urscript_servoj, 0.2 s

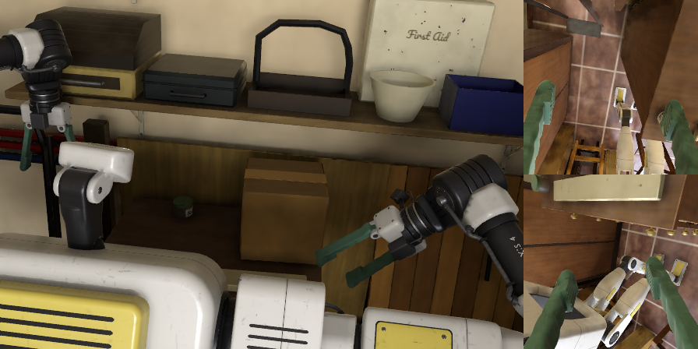R joints 79 100 -17 125 -77 58 126, 344 -387 166, 9 69 -71, 30 -70 -65, 81. L joints 169 21 -132 80 -84 49 134, 592 291 188, 0 0 -100, 0 -100 0, 124. Torso joints 460. Camera -475 -285 743, 90 6 -44, 10 -99 6
servoj([1.3874, 1.7443, -0.2920, 2.1732, -1.3393, 1.0210, 2.2019]) # right
rq_move(89) # right
servoj([2.9428, 0.3597, -2.2961, 1.3900, -1.4591, 0.8594, 2.3329]) # left
rq_move(0) # left
set_torso([0.460])

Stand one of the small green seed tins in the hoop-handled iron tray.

servoj([1.4693, 1.6926, -0.4700, 2.2313, -1.1220, 0.9692, 2.2974]) # right
servoj([2.9417, 0.3569, -2.2975, 1.3863, -1.4597, 0.8607, 2.3308]) # left
